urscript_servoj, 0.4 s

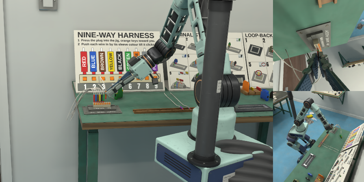R joints 16 27 -1 115 66 58 -134, 523 81 75, 27 72 -64, -94 35 0, 5. Torso joints 228. Base. Camera -752 818 520, 79 -54 -28, -55 -83 5
servoj([0.2743, 0.4679, -0.0097, 2.0135, 1.1503, 1.0049, -2.3335])
rq_move(246)
set_torso([0.228])
set_base([0.000, 0.000, 0.0000])

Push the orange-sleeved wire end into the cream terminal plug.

servoj([0.2750, 0.4805, -0.0062, 2.0165, 1.1585, 0.9957, -2.3474])
rq_move(255)
set_base([0.000, 0.000, -0.0001])
